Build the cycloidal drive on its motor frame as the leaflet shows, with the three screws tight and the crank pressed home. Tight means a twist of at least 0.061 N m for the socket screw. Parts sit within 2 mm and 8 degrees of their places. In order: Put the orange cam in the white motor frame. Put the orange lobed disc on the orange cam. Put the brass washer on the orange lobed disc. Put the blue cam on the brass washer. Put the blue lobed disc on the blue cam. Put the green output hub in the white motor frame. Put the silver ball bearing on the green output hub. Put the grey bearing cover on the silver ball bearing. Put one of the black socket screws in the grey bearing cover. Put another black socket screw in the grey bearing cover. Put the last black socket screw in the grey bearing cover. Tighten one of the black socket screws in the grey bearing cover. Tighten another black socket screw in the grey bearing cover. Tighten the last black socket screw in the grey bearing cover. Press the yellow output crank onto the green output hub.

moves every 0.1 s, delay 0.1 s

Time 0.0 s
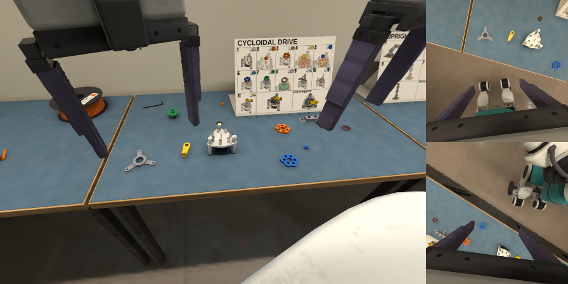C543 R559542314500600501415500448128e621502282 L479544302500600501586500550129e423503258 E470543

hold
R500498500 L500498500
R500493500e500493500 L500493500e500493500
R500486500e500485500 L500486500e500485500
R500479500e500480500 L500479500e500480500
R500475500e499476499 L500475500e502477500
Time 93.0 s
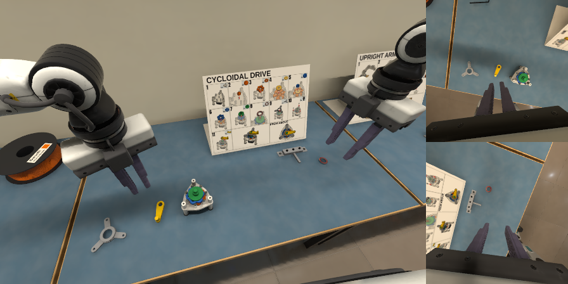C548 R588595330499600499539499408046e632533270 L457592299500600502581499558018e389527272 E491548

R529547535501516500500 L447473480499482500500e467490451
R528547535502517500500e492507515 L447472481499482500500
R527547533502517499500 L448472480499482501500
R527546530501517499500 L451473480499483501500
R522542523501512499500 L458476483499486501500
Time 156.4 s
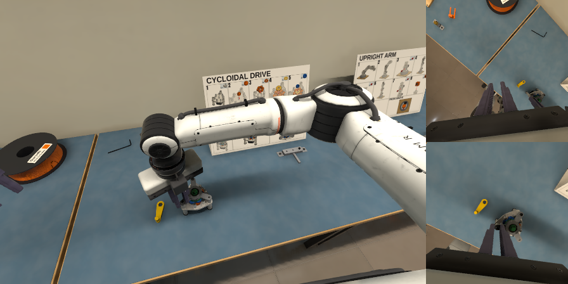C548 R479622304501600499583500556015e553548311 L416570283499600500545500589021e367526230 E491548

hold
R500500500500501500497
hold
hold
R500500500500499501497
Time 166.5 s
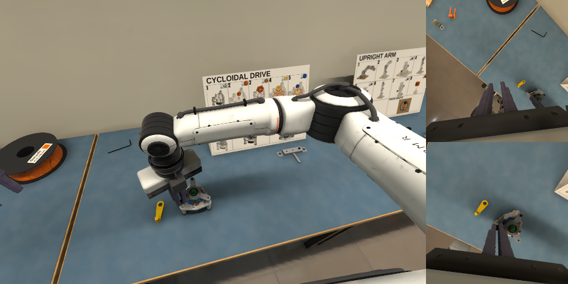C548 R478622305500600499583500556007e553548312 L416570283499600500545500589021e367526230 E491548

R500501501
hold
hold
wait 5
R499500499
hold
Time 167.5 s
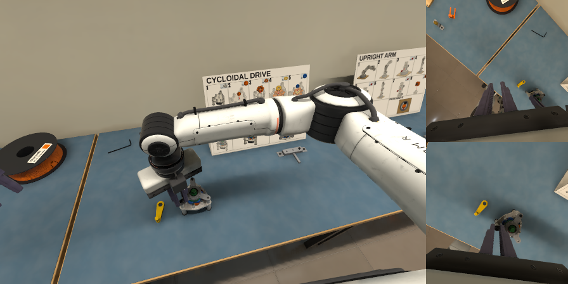C548 R478622305500600499583500556014e553548311 L416570283499600500545500589021e367526230 E491548

hold
R499500500
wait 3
R500500500500500500495
hold
R500500500500500500495
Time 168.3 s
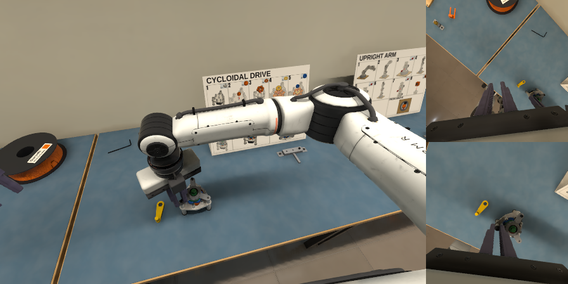C548 R477622304500600499583500556014e552548311 L416570283499600500545500589021e367526230 E491548

hold
R499500499500500500497
hold
hold
hold
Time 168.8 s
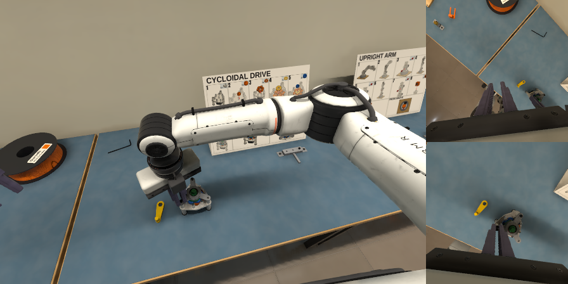C548 R478622305501600500583499556008e552548311 L416570283499600500545500589021e367526230 E491548

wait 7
R499499499
R500498499
hold
R499498500
hold
hold
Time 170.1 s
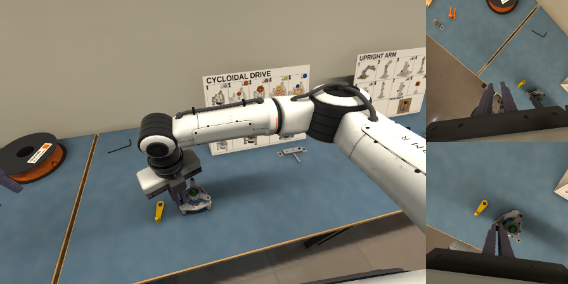C548 R478622304501600500583500556007e552548311 L416570283499600500545500589021e367526230 E491548

hold
hold
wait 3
R500501500
hold
R500502500
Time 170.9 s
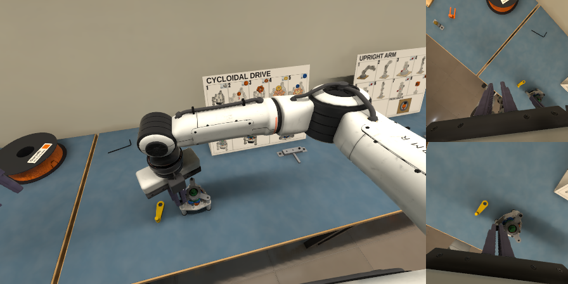C548 R478622304501600500583500556007e552548311 L416570283499600500545500589021e367526230 E491548

hold
R500501501
R500501501
R500502500
R500503500
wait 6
R500502500
R500501500
R499500500
R499499500
hold
R499499500500500501500
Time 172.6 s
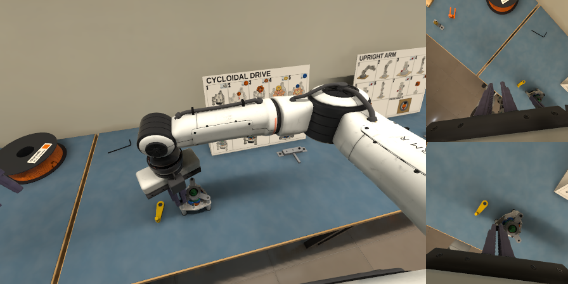C548 R477622304501600499583499556007e552548311 L416570283499600500545500589021e367526230 E491548

hold
R499501500
hold
R500502500
hold
R499502500
hold
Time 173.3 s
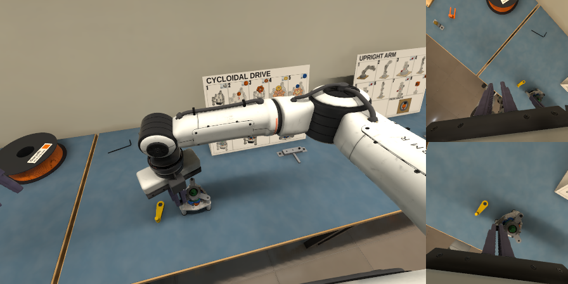C548 R477622304500600499583500556007e552548311 L416570283499600500545500589021e367526230 E491548

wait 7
R500502500
hold
hold
hold
R500502500500523500500
R501503500500545500500
R501503499500554500500
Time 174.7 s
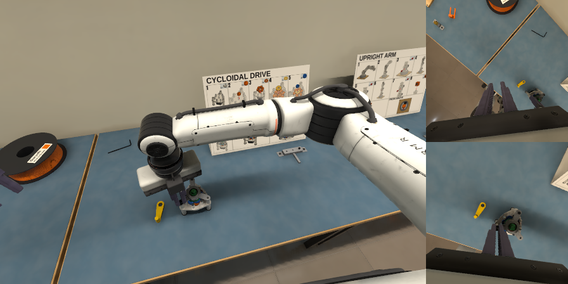C548 R478622305501600500593500536007e552549311 L416570283499600500545500589021e367526230 E491548

R500503499500555500500e502506499
R500503499500555501500e502506499
R500503499500555501500e502508498
R500503499499555500500e501509498
R500503499499555500500
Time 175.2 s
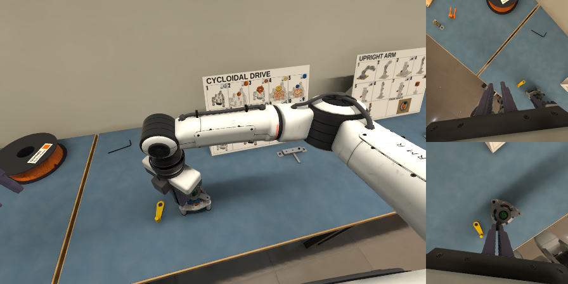C548 R479623305500600500579500439007e553553311 L416570283499600500545500589021e367526230 E491548

R500503499500555500500
R500503499500555500500
R500504499500555500500
R499504499500555500500
R499504499500555500500e500510497
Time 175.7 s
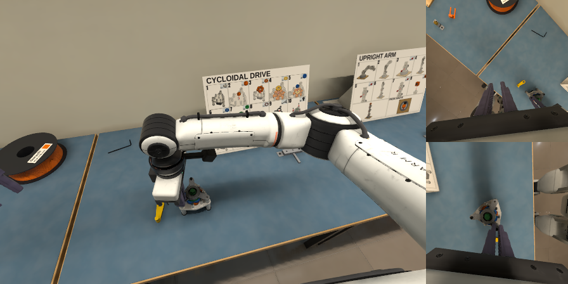C548 R479622305499600500500500400007e553557309 L416570283499600500545500589021e367526230 E491548

R499504499500556500500e500510497
R500504500500555500500e500512496
R500504500500555500500e500513495
R499503500500555500500e500513494
R499503501500555501500e499514494
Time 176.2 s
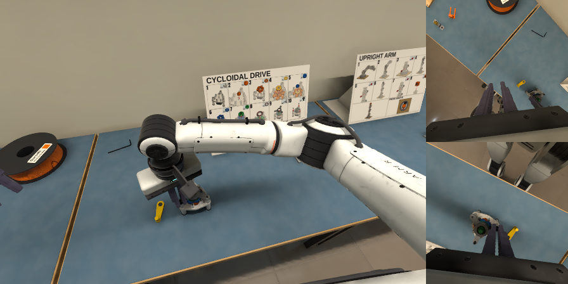C548 R479622303500600501414501448007e553563308 L416569283499600500545500589021e367526231 E491548

R499503501500555501500e499514494
R499503501500556500500e499511495
R500503502500555500500e500503499
R500503502500555500500e500504498
R500503502500555500500e499510495
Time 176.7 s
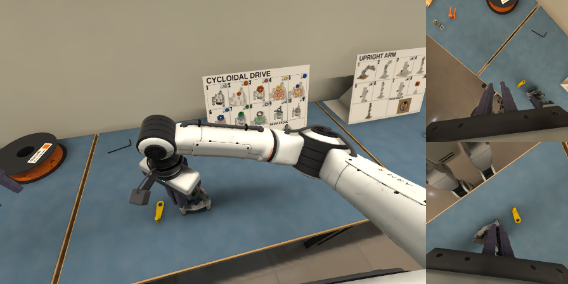C548 R478622303501600501411500546007e552567305 L416570283499600500545500589021e367526230 E491548

R500503502500552500500e499513493
R500503502500533500500
hold
hold
hold
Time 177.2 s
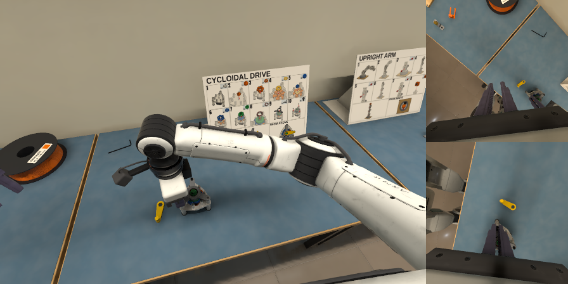C548 R478623303501600500462501592007e551571303 L416570283499600500545500589021e367526230 E491548

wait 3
R500502501
R500501501
R500500500
R500499500
R500498500
hold
R500498501
hold
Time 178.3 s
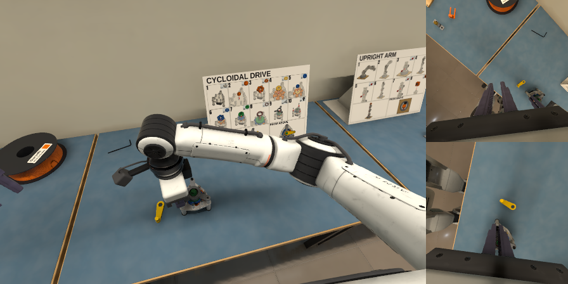C548 R478622303501600500462501592007e551571303 L416570283499600500545500589021e367526230 E491548

hold
hold
R500499499500501500497
hold
hold
hold
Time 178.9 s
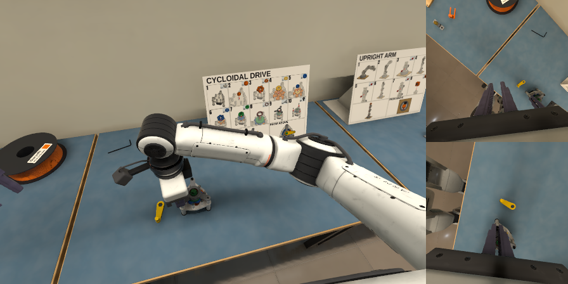C548 R478622303501600500463501593007e551571303 L416570283499600500545500589021e367526230 E491548

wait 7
R499500500
R499501500
hold
hold
R500500501500500500508
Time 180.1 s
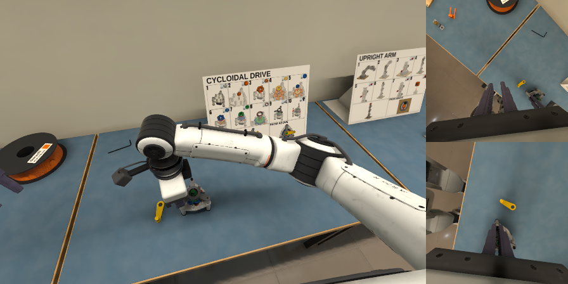C548 R478623303501600500462501593007e551572303 L416570283499600500545500589021e367526230 E491548

hold
hold
hold
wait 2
R501499500
R501494500
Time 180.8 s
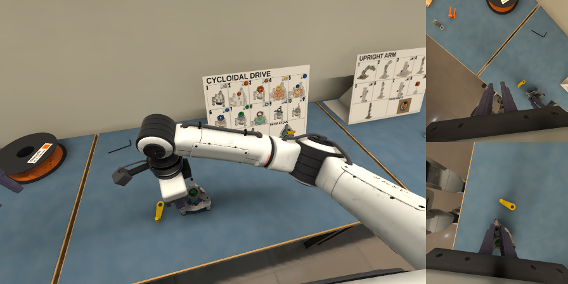C548 R477623303501600500462501593015e551571303 L416570283499600500545500589021e367526230 E491548

R500489500
R500488499
R500489499
hold
R500498500
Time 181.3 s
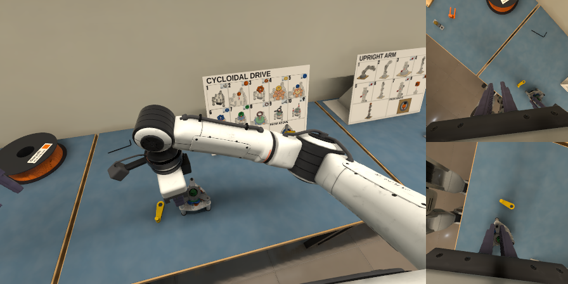C548 R478617303501600500462500593015e550570304 L416570283499600500545500589021e367526230 E491548

hold
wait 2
R502493502
R507487504500498500500e508486508
R522488513501492500500e526478513
R538493523500484500500e543473513
